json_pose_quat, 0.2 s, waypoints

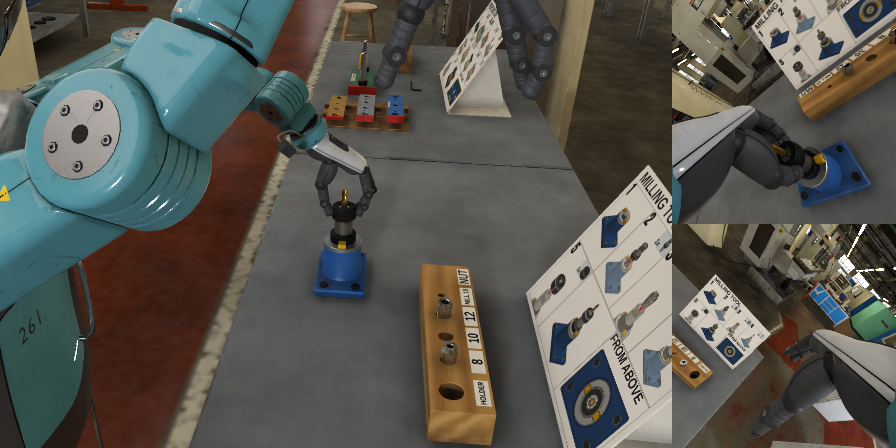R 563 -104 530, 0 0 -100, 100 0 0, 96, tips 15 -12 123, 21 106 124, 4 106 125. L 498 412 142, 0 1 -100, -99 -13 0, 35, tips 16 -22 124, 21 -73 125, 4 -72 125. Base. Camera 450 -661 691, 3 88 -48, 100 -2 3
{"right": {"position": [0.563, -0.104, 0.530], "rotation": [0.000, 0.707, 0.707, 0.000], "gripper": 0.096, "thumb": [0.015, -0.012, 0.123], "index": [0.021, 0.106, 0.124], "middle": [0.004, 0.106, 0.125]}, "left": {"position": [0.498, 0.412, 0.142], "rotation": [0.003, -0.752, 0.659, 0.001], "gripper": 0.035, "thumb": [0.016, -0.022, 0.124], "index": [0.021, -0.073, 0.125], "middle": [0.004, -0.072, 0.125]}, "base": [0.000, 0.000, 0.000]}

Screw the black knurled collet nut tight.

{"right": {"position": [0.563, -0.104, 0.529]}, "left": {"rotation": [0.003, -0.716, 0.699, -0.001], "gripper": 0.020, "thumb": [0.016, -0.040, 0.119], "index": [0.021, -0.063, 0.123], "middle": [0.004, -0.066, 0.123]}}
